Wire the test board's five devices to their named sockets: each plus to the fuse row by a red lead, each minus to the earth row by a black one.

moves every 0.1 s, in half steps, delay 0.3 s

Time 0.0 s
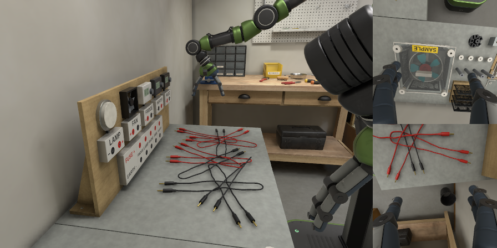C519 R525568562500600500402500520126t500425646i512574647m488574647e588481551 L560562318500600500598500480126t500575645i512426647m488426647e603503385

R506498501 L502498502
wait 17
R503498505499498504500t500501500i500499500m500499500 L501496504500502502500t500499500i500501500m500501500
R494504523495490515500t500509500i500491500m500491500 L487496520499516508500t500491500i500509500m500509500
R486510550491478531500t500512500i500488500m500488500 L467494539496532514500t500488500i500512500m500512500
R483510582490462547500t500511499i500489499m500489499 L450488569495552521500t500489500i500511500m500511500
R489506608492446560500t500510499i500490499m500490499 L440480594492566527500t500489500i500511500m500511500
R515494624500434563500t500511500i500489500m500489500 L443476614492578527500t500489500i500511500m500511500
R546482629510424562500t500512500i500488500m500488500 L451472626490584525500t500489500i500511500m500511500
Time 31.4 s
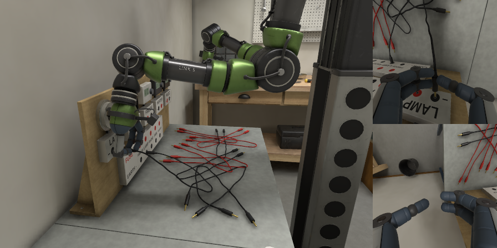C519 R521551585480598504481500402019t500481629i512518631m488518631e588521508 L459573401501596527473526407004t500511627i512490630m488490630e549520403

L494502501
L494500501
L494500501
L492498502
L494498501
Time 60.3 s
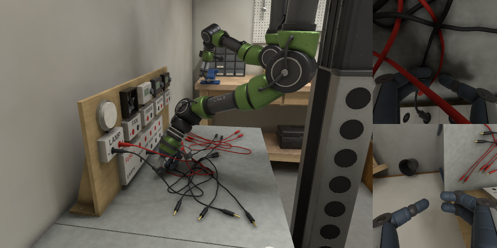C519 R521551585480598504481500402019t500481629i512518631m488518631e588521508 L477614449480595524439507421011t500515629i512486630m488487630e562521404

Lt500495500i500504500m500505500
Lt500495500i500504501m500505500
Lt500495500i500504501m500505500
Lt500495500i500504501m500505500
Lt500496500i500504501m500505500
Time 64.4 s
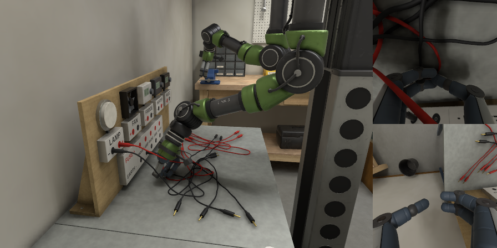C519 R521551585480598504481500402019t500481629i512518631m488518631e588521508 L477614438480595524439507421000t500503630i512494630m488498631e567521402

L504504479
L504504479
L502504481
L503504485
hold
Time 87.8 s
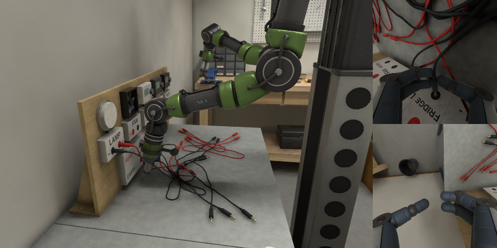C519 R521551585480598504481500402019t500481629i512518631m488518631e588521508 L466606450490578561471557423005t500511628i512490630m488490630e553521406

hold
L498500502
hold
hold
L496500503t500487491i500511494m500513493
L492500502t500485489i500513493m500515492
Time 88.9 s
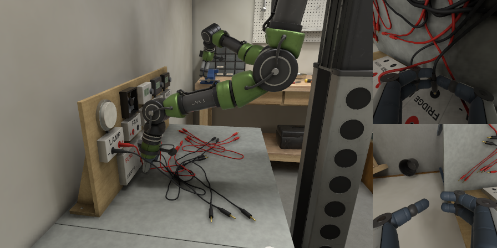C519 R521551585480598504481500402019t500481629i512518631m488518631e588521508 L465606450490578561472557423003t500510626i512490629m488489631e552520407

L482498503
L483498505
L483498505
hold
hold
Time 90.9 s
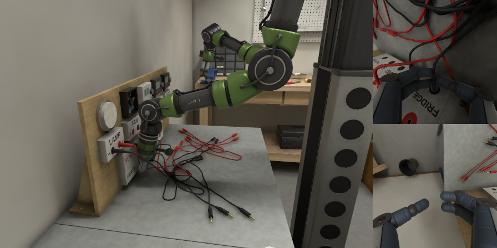C519 R521551585480598504481500402019t500481629i512518631m488518631e588521508 L462606451489578561472557423006t500511626i512489630m488488631e549520408

L531438480496514499500i500498500m500498500
L543414490488528500500t500503501
L555390512480548502500t500499500m500501500
L566382536472562503500t500498499
L581396562469570506500
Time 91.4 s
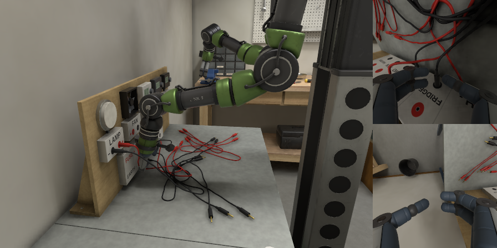C519 R521551585480598504481500402019t500481629i512518631m488518631e588521508 L465598448493580560467555423023t500522631i512481631m488481631e555521406

L597426581467574508500t500498499
L609474591470574512500
L610514593470576514500
L597552593473576517500
L576574597476576521500
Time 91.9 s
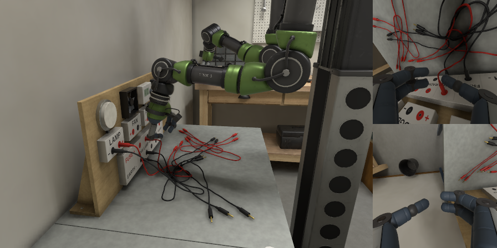C519 R521551585480598504481500402019t500481629i512518631m488518631e588521508 L482581460513591540432537437020t500519630i512482631m488482631e561521405

L543570616478574525500
L510552635481574528500
L490534647485572529500
L483524644489568529500
L483520625493560526500
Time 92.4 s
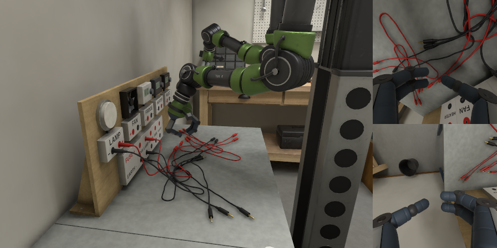C519 R521551585480598504481500402019t500481629i512518631m488518631e588521508 L495593481512598515404516476020t500519630i512482631m488482631e558521410

L487518600496550521500
L492514563499532515500
L496506531
hold
hold
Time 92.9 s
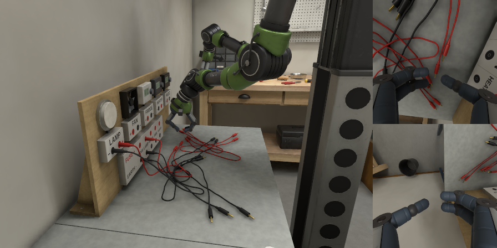C519 R521551585480598504481500402019t500481629i512518631m488518631e588521508 L492598505500600505401499516020t500519630i512482631m488482631e550517427

hold
L500500498500500500500
hold
hold
L502498498
hold
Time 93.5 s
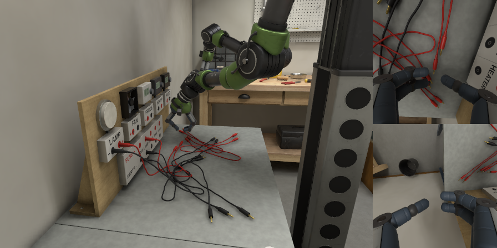C519 R521551585480598504481500402019t500481629i512518631m488518631e588521508 L491598506499600506402498518020t500519630i512482631m488482631e549517428

L502500498
L501514496500502500500
L499532496500504502500
L499550494500506502500
L499562494500506502500
L499562494500506502500
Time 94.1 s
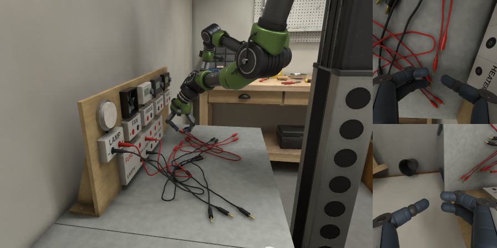C519 R521551585480598504481500402019t500481629i512518631m488518631e588521508 L491600506499600505402498519020t500519630i512482631m488482631e549517428

L501556496
L501542496
L502532498
L502524498
L502518498
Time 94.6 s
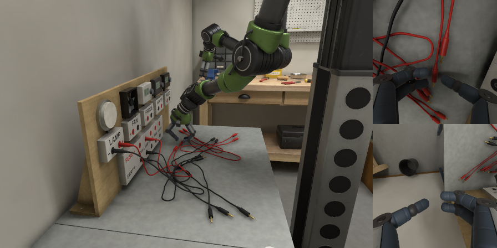C519 R521551585480598504481500402019t500481629i512518631m488518631e588521508 L491612506498600505403497522020t500519630i512482631m488482631e546515433

L502512498
hold
hold
Lt500501501i500501501
hold
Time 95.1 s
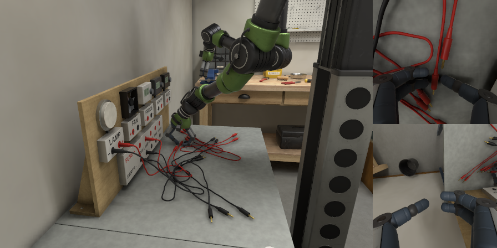C519 R521551585480598504481500402019t500481629i512518631m488518631e588521508 L490615506497600506403496522020t500519629i512482630m488482631e545514435

hold
Lt500496501i500504501m500505500
Li500504501
Lt500496501i500504501m500505500
Lt500496501i500505501m500505500
Lt500496501m500505500
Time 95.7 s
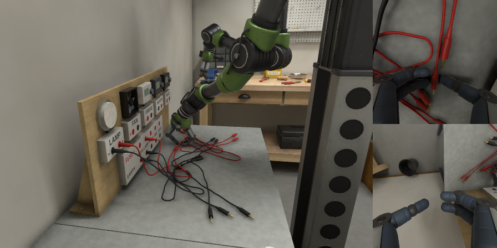C519 R521551585480598504481500402019t500481629i512518631m488518631e588521508 L490615506497600506403496522014t500516629i512484630m488485631e545514435

Lt500496500i500505500m500505499
Lt500500501i500501500m500501499
Lt500496498i500503499m500504498
Lt500492495i500506497m500507496
Lt500489493i500508496m500509495
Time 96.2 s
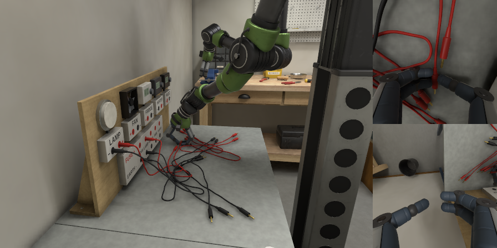C519 R521551585480598504481500402019t500481629i512518631m488518631e588521508 L490615506497600506403496522007t500513629i512489631m488489631e545514435

hold
hold
hold
L503488493
L502470491500498500500
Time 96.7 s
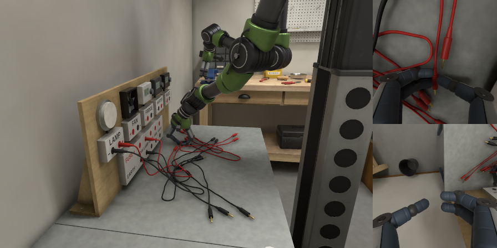C519 R521551585480598504481500402019t500481629i512518631m488518631e588521508 L490615506498600506403496522004t500512628i512490629m488490630e545514435

L502446479500486498500
L505426464502468498500
L507410440501448496500
L509402419501434494500
L506404403501426494500
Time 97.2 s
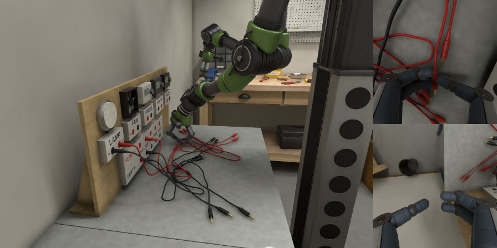C519 R521551585480598504481500402019t500481629i512518631m488518631e588521508 L490608504498600506401497516004t500511628i512490630m488490630e548516430

L501410390500422492500
L495426379501420494500
L487438370501420494500
L482452365501420494500
L476458364501420494500
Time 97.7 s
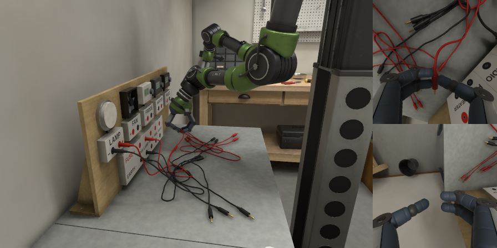C519 R521551585480598504481500402019t500481629i512518631m488518631e588521508 L491590485499600507406502467004t500511628i512490630m488490630e555520416

L464458368503420493500
L450460377503420495500
L438480390503420495500
L433510405504422497500
L435542435502440498500
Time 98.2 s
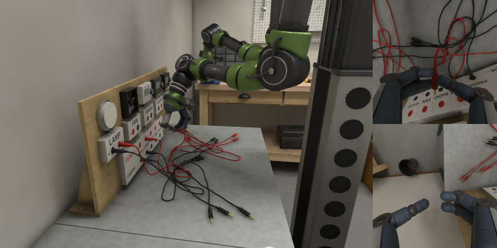C519 R521551585480598504481500402019t500481629i512518631m488518631e588521508 L485581459500600509437507423004t500511628i512490630m488490630e559521408

L441562467500460500500
L451562491500480500500
L464552503
L478530504
L490514502
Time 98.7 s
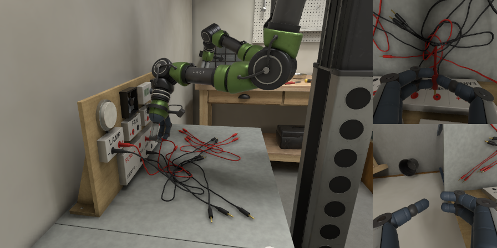C519 R521551585480598504481500402019t500481629i512518631m488518631e588521508 L472588447498599510471509405004t500511628i512490630m488490630e551520412

hold
hold
hold
L500498500
L498496500
L494492501
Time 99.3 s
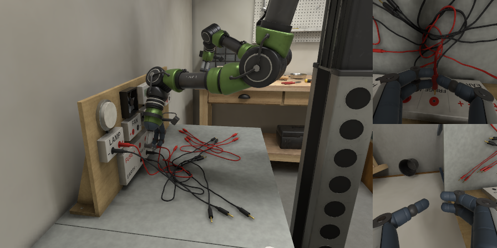C519 R521551585480598504481500402019t500481629i512518631m488518631e588521508 L469592448498599510472509404004t500511628i512490630m488490630e547519413

L492490502498498500500
L490490502
L490494502
L488498502500500502500
L488502502
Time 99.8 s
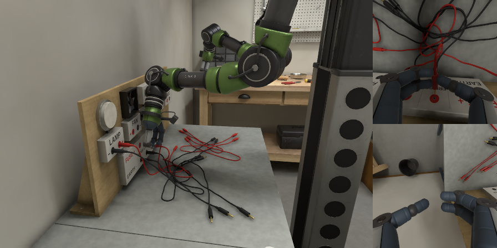C519 R521551585480598504481500402019t500481629i512518631m488518631e588521508 L468591448497600510473509404004t500511628i512490630m488490630e546519414

L490504502
L492506502
L494504501
L494502501
L494500501
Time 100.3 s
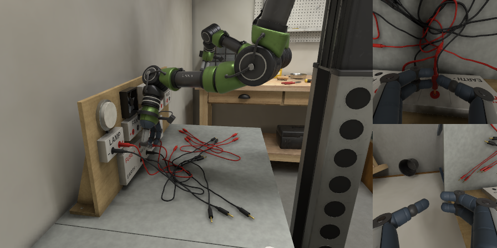C519 R521551585480598504481500402019t500481629i512518631m488518631e588521508 L465591449497599510473508404004t500511628i512490630m488490630e544518415

L492500500500500502500
L492500500501500504500
L492502500
L492500502501500504500
L502500498500500500500
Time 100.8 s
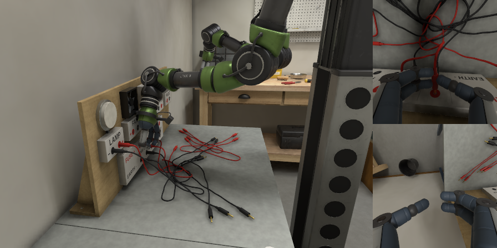C519 R521551585480598504481500402019t500481629i512518631m488518631e588521508 L464592449496599510473508404004t500511628i512490630m488490630e543518416

L502498500
hold
hold
hold
hold
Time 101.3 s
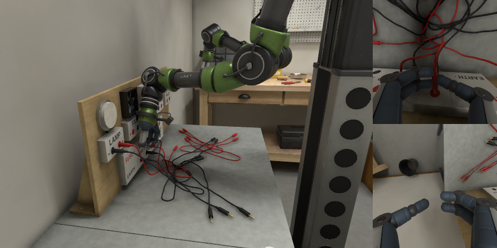C519 R521551585480598504481500402019t500481629i512518631m488518631e588521508 L464592449496599510473508404004t500511628i512490630m488490630e543518416

hold
L498498498500500502500t500486491i500511493m500512493
L494496499501500504500t500484489i500513492m500514492
L490496500501500506500
L486494503503500507500
L482496503503500507500
L480496504504498509500
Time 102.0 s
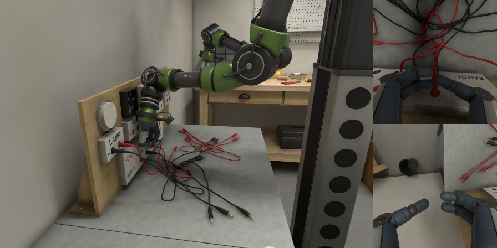C519 R521551585480598504481500402019t500481629i512518631m488518631e588521508 L464592449495599510473508404003t500510627i512490630m488490630e543518416

L482498503502498510500
L480496504502498510500
L476496505
L476496505
hold
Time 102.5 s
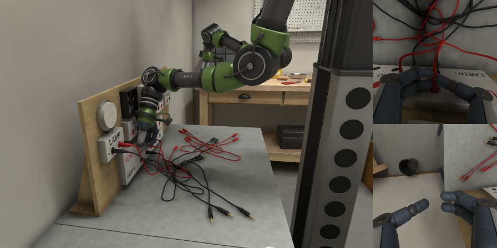C519 R521551585480598504481500402019t500481629i512518631m488518631e588521508 L462592449490599511473508404003t500510627i512490630m488490631e544518415

hold
L478496504
hold
hold
L484496503
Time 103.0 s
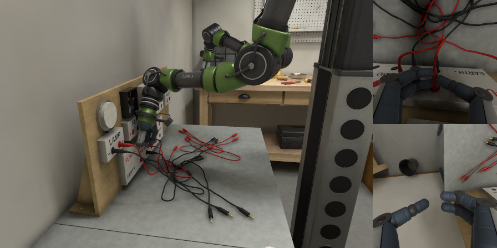C519 R522551585480598504481500402019t500481629i512518631m488518631e588521508 L461592449488599511473508404003t500510627i512490630m488490631e544518415

hold
hold
L483494505
hold
hold
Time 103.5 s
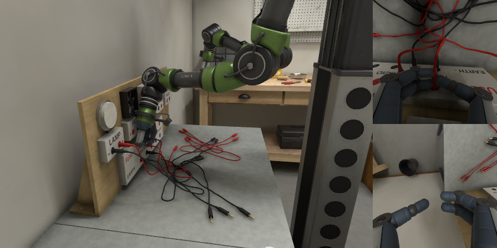C519 R522551585480598504481500402019t500481629i512518631m488518631e588521508 L460591450488599511473508404003t500510627i512490630m488490631e543518416

hold
L493494503t500492496i500507497m500508496
L498494502t500501500i500501500m500501500
L500494502t500501500i500499500m500499500
L502494500t500502499i500497499m500497499
L507478497t500503499i500496499m500496499
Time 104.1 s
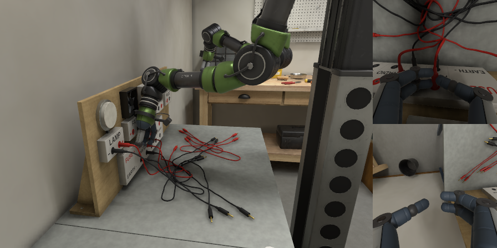C519 R522551585480598504481500402019t500481629i512518631m488518631e588521508 L460591450488599512473508404004t500511627i512489630m488490631e544518415

L519460494500504500500t500505500i500495500m500493500
L533440502498518500500t500505502i500495501
L545434514496536499500i500497501
L561446541496558499500t500502502
L573466563494574499500
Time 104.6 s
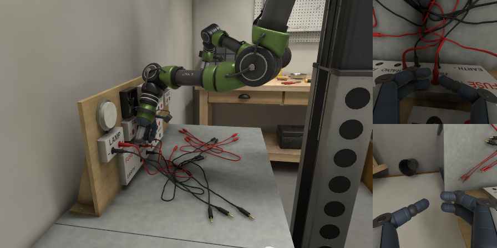C519 R521551585480598504481500402019t500481629i512518631m488518631e588521508 L462586450488599512471508405016t500517627i512484630m488483631e547519414

L585486583492584500500
L587494591492588500500t500501500
L574502600492590500500
L559510605492590502500
L535530609494590503500
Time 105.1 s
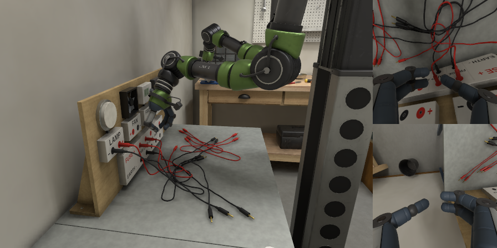C519 R521551585480598504481500402019t500481629i512518631m488518631e588521508 L476579462494599511429504429019t500519629i512482630m488482631e556521410

L521550608494588503500
L509566602495586505500
L506572593497582505500
L503572569499572504500
L502564544499558504500
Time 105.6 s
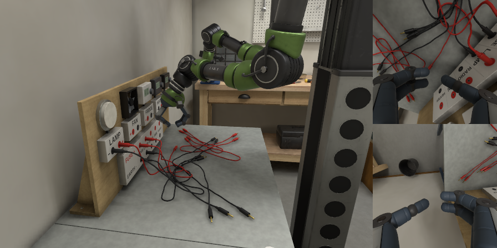C519 R521551585480598504481500402019t500481629i512518631m488518631e588521508 L484586484499600508401500484020t500519629i512482630m488482631e555520414

L502544522501538504500
L502524508
hold
hold
hold
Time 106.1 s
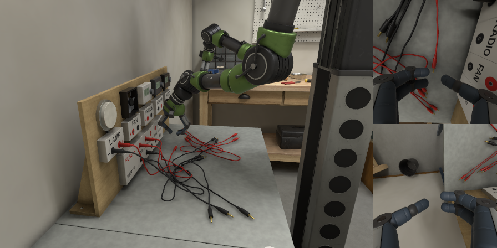C519 R521551585480598504481500402019t500481629i512518631m488518631e588521508 L485597494499600506403497522020t500519629i512482630m488482631e552519419

hold
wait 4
L502516487
L500532478500502500500
L498552468498502500500
L496562466
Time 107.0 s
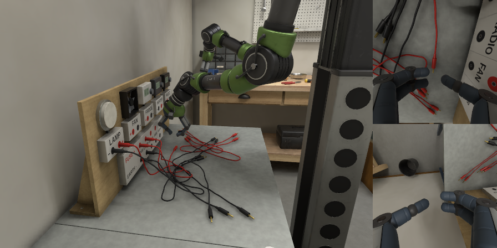C519 R521551585480598504481500402019t500481629i512518631m488518631e588521508 L484598494498600507403497523020t500519629i512482630m488482631e552519419

L496564470
L498560478
L500548488
L501534494
L502520498
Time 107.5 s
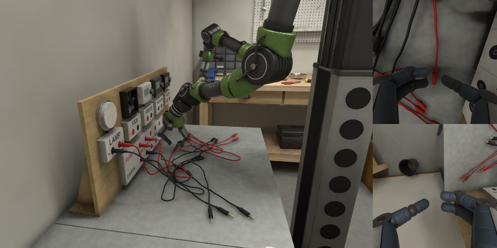C519 R521551585480598504481500402019t500481629i512518631m488518631e588521508 L484610488499600506403497524020t500519629i512482630m488482631e551519419

L502512498
L503506506
L505502515
L508500523
L509502527
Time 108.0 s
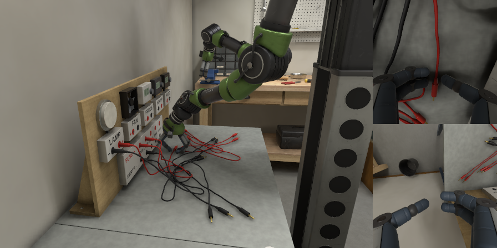C519 R521551585480598504481500402019t500481629i512518631m488518631e588521508 L483615487498600506403497524020t500519629i512483630m488482631e549518421

L506504521t500500501i500499501
L504506511m500500499
hold
L504506501t500501501
Li500498501
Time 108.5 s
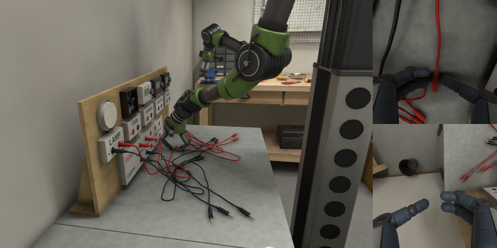C519 R521551585480598504481500402019t500481629i512518631m488518631e588521508 L484615492498600506403497524019t500518629i512483630m488482631e548518424

Lt500502502
hold
L504506499i500498502
Lt500497501i500504501m500504500
Lt500496501
Li500504501m500504501
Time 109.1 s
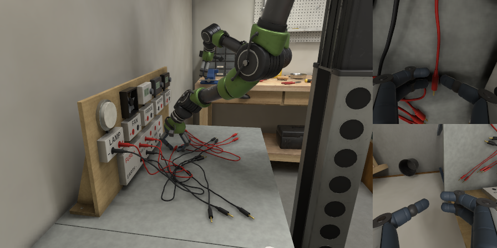C519 R521551585480598504481500402019t500481629i512518631m488518631e588521508 L484615492498600506403497524018t500518629i512483630m488482630e548517424

Lt500496501i500504501m500504501
Lt500496501i500504501m500505500
Lt500496501i500504501m500505500
Lt500501500i500500501m500501499
Lt500496498i500503499m500504498
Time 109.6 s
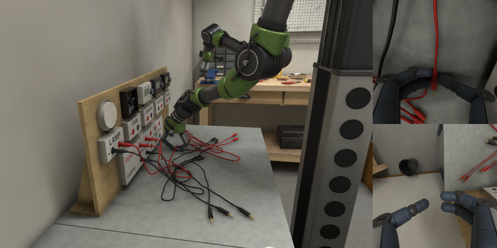C519 R521551585480598504481500402019t500481629i512518631m488518631e588521508 L484615492498600506403497524008t500513629i512488630m488487631e547517424

Lt500492495i500506497m500507496
Lt500489494i500508496m500509495
hold
hold
L501490496
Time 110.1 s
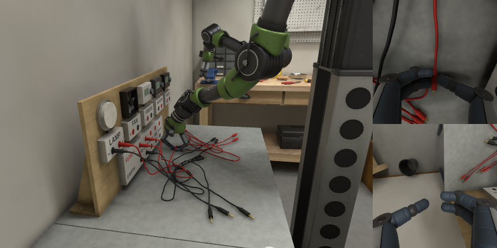C519 R521551585480598504481500402019t500481629i512518631m488518631e588521508 L485615492498600506403497524005t500511628i512490629m488489630e547517424

L503474493500498500500
L504456491500486498500
L508442486499468496500
L514432477499448494500
L519426470498432492500
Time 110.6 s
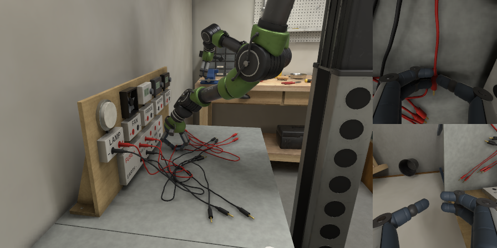C519 R521551585480598504481500402019t500481629i512518631m488518631e588521508 L485612492499600506402497522004t500510628i512490630m488489630e549518423

L523426461500424490500
L524426457502420489500
L524428455502418489500
L522428453504416489500
L509428453504416489500
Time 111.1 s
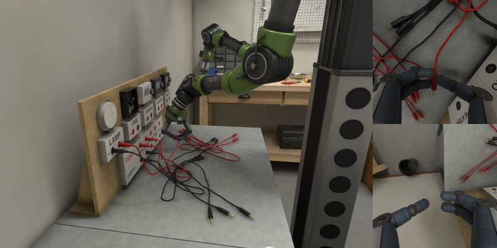C519 R521551585480598504481500402019t500481629i512518631m488518631e588521508 L488598486502600506402503478004t500510628i512490630m488489630e553519418

L497426454504418491500
L483426456506418491500
L472428459507418493500
L462430462509418492500
L457436466509422494500
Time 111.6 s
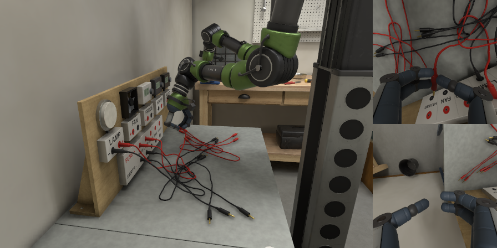C519 R521551585480598504481500402019t500481629i512518631m488518631e588521508 L489583477503599512431510429004t500511628i512490630m488489630e553520416

L446454474507440495500
L440478483504460497500
L444502494
L458518502
L476518505
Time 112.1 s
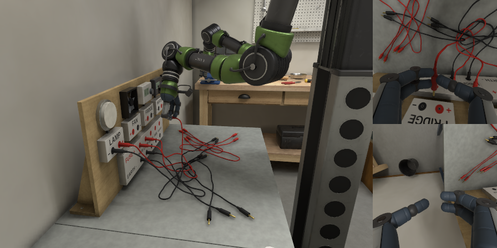C519 R521551585480598504481500402019t500481629i512518631m488518631e588521508 L480573472500598518472518406004t500511628i512490630m488489630e547519418

L490512502
hold
hold
hold
hold
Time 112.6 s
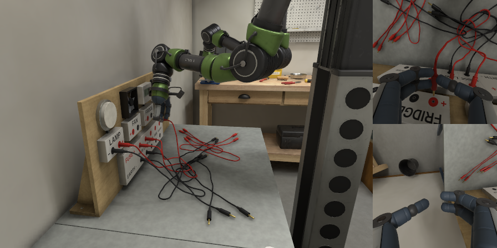C519 R521551585480598504481500402019t500481629i512518631m488518631e588521508 L474575472499598518476517405004t500511628i512490630m488489630e543517421

hold
L498494498500500498500
L496490499
L494488499499498496500
L494488499
L490492500
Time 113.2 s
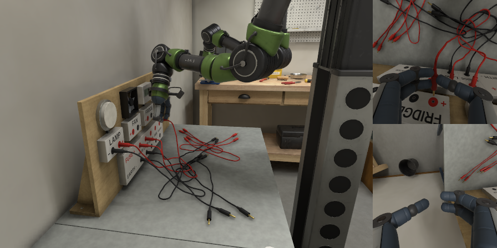C519 R521551585480598504481500402019t500481629i512518631m488518631e588521508 L474575472500598518476517405004t500511628i512490630m488489630e543517422

L488496500
L488500502
L490504502
L492506502
L492506502
